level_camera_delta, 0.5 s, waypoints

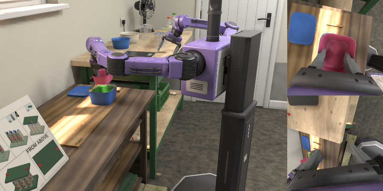R 139 419 1899, -43 90 9, 90 42 7, 94. L -233 502 1675, 12 92 38, 96 -1 -28, 59. Base. Camera 1411, 0 35 94, 100 1 0

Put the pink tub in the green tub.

R512507510509498495500 L497517500498499502503 B500500500
